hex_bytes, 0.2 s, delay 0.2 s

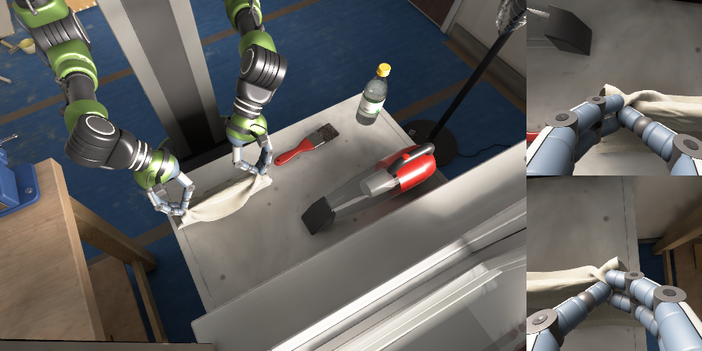R -226 685 279, 20 91 -37, -88 0 -48, 0, tips 0 -12 144, 12 0 145, -12 3 144. L -42 685 379, 20 91 -37, -88 0 -47, 0, tips 0 13 143, 12 1 146, -12 0 145. Camera 1633, -4 89 46, 100 5 0

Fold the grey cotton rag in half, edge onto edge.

8727FE919800800800FF18008008008008008008008008008778029208027F5804FFF800800800800800800800800800
